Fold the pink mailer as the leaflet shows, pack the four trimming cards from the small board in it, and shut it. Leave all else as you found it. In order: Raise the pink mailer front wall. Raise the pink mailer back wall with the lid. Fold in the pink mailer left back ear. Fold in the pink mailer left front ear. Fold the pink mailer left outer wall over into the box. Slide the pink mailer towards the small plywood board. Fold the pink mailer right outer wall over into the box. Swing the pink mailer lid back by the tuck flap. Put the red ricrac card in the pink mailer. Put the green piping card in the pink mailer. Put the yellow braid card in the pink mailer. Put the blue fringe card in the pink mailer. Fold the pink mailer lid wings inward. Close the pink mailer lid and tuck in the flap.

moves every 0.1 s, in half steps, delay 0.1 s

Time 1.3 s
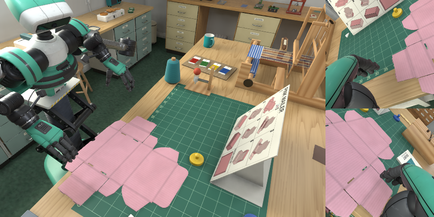C540 R411653374500600500595500470096t515488623i521606624m504606625r487607622l472604602e308580394 L451642459500600500405500530096t515512623i521394624m504394625r487393622l472396602e452629540

hold
R500494500 L498494500
R498480500e491500493 L498480500e494484501
R498462500500500498500e485492485 L498462500500500498500e488468501
R498446500e484480483 L498446500e484458501
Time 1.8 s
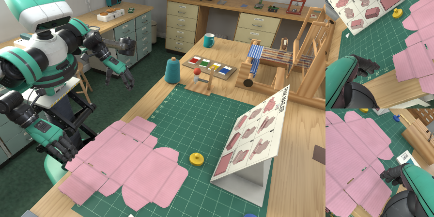C540 R411650374500600500595500470096t515488623i521606624m504606625r487607622l472604602e307581393 L451639459500600500405500530096t515512623i521394624m504394625r487393622l472396602e452628540

R496440502e489474485 L496440502e484460495
R498444502e493472489 L498444502e484464495
R502452500e497468488 L502454500e486464499
R502460500e499468488 L504460500e486466501
